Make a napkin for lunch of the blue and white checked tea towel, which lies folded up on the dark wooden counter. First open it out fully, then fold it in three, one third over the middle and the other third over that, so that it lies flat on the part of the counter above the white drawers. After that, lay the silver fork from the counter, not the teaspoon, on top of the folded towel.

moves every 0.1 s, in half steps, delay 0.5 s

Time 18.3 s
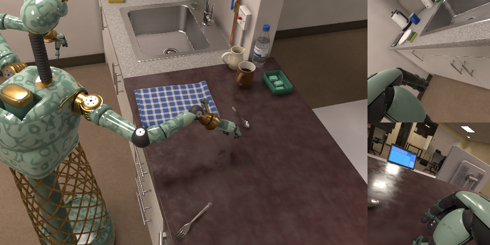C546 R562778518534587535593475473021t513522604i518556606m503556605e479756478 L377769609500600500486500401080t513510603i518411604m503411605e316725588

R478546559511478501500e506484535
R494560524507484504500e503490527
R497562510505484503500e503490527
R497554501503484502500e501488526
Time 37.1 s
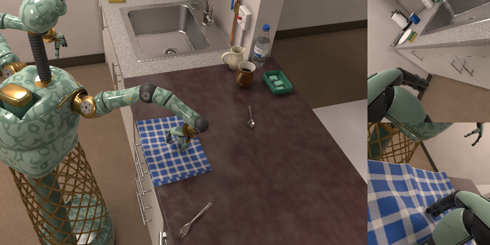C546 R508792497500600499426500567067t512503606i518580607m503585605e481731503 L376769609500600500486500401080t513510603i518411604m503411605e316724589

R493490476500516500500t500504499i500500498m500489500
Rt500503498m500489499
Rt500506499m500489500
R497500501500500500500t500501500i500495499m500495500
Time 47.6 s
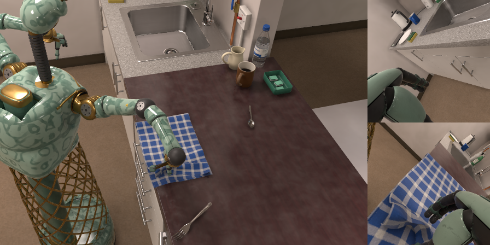C546 R501786467500600500486500599046t513510605i517569605m503569605e479735488 L377769609500600500486500401080t513510603i518411604m503411605e316724589

R497528498
R498530499
R498524499
R496514500
R496504500
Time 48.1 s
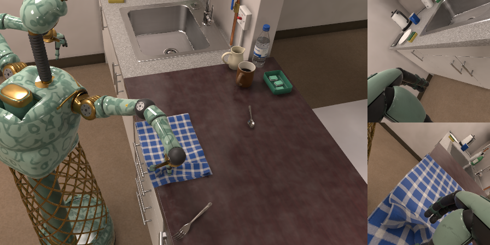C546 R501787466500600500486500599046t513510605i517569605m503569605e479736487 L377769609500600500486500401080t513510603i518411604m503411605e316724589

hold
hold
Ri501500501
Rt501501500
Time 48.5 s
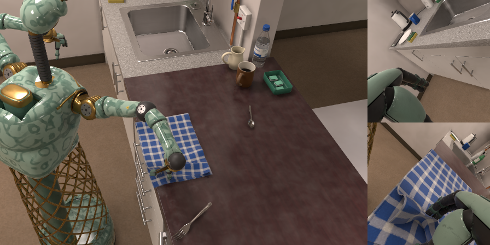C546 R501792466500600500486500599046t512510605i517569605m503569605e480737487 L377769609500600500486500401080t513510603i518411604m503411605e316724589

Rm500501501
Rt501505500i500496500m500496501
Ri500495500m500495500
Rt500505500m500495500
Rt500505500i500495500m500495500
Ri500494500m500495500
Rt500505500i500493500m500495500
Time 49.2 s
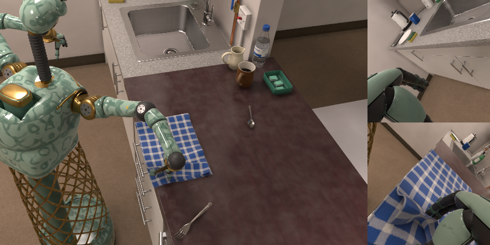C546 R501792466500600500486500599045t512510605i518568606m503568605e480738487 L377769609500600500486500401080t513510603i518411604m503411605e317724589

Rt500505500i500493500m500495500
Rt500505500i500493500m500495500
Rt500506500i500492500m500494500
Rt500506500i500491499m500494500
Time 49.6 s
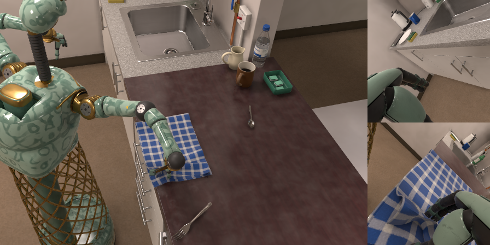C546 R501792467500600500486500599037t512513605i517564606m503563605e480738487 L377769609500600500486500401080t513510603i518411604m503411605e317724589

Rt500506500i500496499m500494500
Rt500507500m500494500
Rt500507499m500494499
Rt501507499m500494499
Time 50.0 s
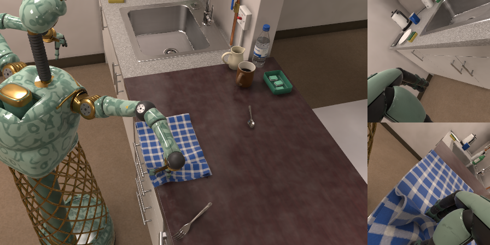C546 R501792467500600500486500599029t512517605i517559606m503558606e480738487 L376769610500600500486500401080t513510603i518411604m503411605e316724589

Rt501508499m500494499
Rm500494500
Rt500506500m500494500
Rt500506500m500499500
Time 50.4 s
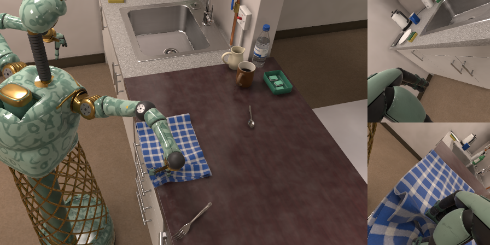C546 R501792467500600500486500599020t512522605i517556606m503552606e480738487 L376769609500600500486500401080t513510603i518411604m503411605e316724589

Rt500505500
Rt500506500
Rt500506500
Rt500506500
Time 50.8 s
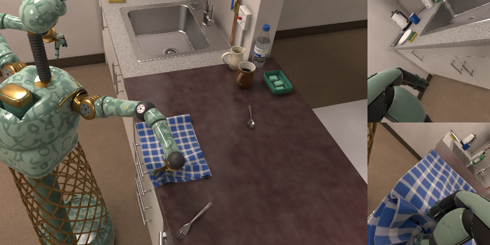C546 R501792467500600500486500599011t513528605i517555605m503548606e480738487 L376769610500600500486500401080t513510603i518411604m503411605e317724589

Rt500507500
Rt501511497i500495499m500497499
Rt503523489i500485495m501491496
Rt505536480i499476490m501485493
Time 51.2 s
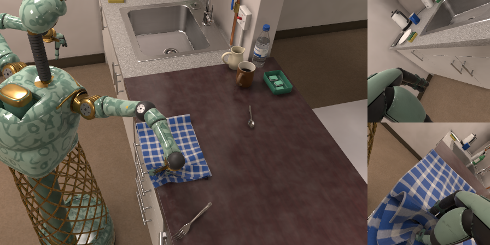C546 R501792466500600500486500599007t512532605i517556606m503549606e480738487 L376769609500600500486500401080t513510603i518411604m503411605e317724589

Rt506538476i499476488m501484492
Rt505537477i498477489
hold
hold
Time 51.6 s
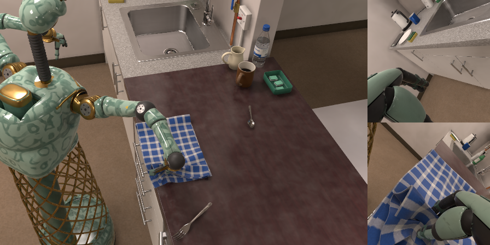C546 R501792466500600500486500599000t513538605i518552605m503548606e480738487 L377769609500600500486500401080t513510603i518411604m503411605e317724589

L498500499
hold
hold
hold
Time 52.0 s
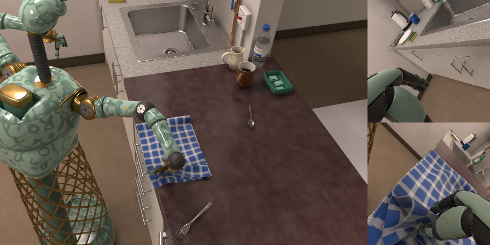C546 R501792466500600500486500599000t512540604i518551605m503547605e480738487 L377769609500600500486500401080t513510603i518411604m503411605e317724589

R499500502
R497482517500498500500
R494458531500496500500
R490442543498496499500
R489442544500494500500
R492464527
R494488506
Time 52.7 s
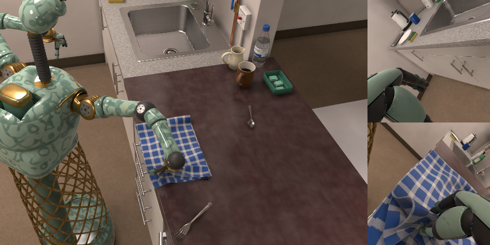C546 R501791467500600500486500599000t512540604i517551605m503547605e480736489 L377769609500600500486500401080t513510603i518411604m503411605e317724589

hold
hold
hold
hold
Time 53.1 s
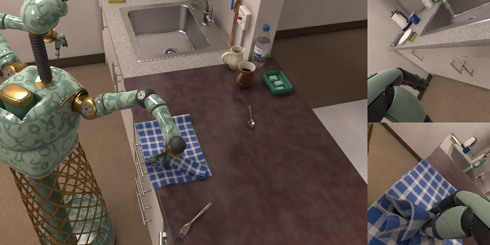C546 R500780476500600499482501598000t512540604i517551605m503547605e479728497 L377769610500600500486500401080t513510603i518411604m503411605e316725589

R496498503
R496498503
hold
hold
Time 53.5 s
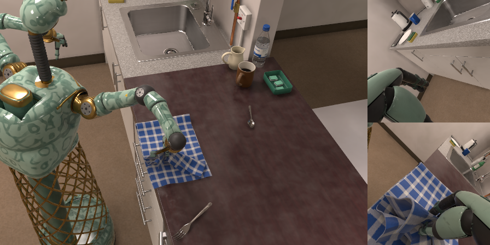C546 R500780476499600500482500598000t512540604i517551605m503547605e479728497 L377769609500600500485500401080t513510603i518411604m503411605e316724589

hold
hold
hold
hold
